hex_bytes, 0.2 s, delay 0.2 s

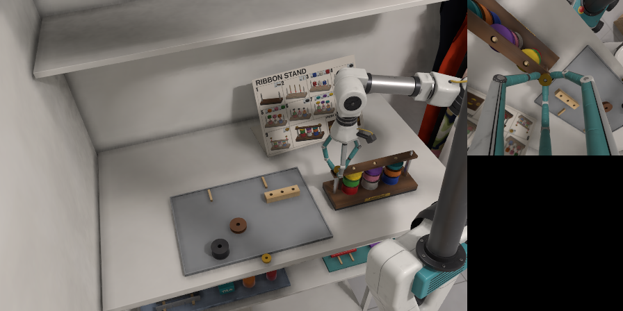R 273 987 926, 0 100 0, -91 0 -40, 23, tips 0 -18 198, 16 9 199, -15 9 199. Base. Camera 1133, -5 70 71, 100 7 0

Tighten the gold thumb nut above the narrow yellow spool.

8008008007FD8026EEDE68007878248C0846846754878846800800800
